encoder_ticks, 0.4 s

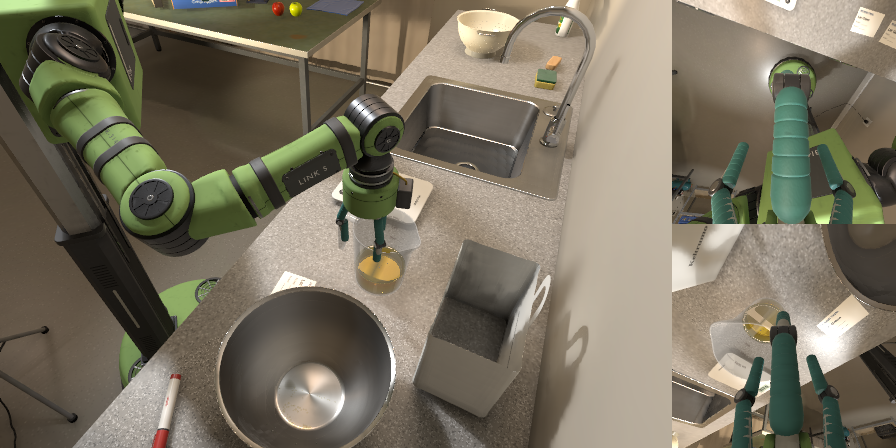R joints 49 66 -34 85 74 -102 69, 471 -459 167, 5 3 -100, -86 -51 -6, 66. L joints 123 3 -75 83 -57 109 -90, 345 -56 450, 0 0 -100, 0 -100 0, 102. Torso joints 855. Camera 274 -881 673, 22 67 -71, 95 -31 0
2606,2799,1657,3019,2890,884,2828,66,3450,2084,1199,2987,1395,3284,1020,102,855

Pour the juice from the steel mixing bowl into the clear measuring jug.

2530,2791,1645,3003,2871,973,2817,56,3450,2085,1199,2988,1395,3284,1020,102,855
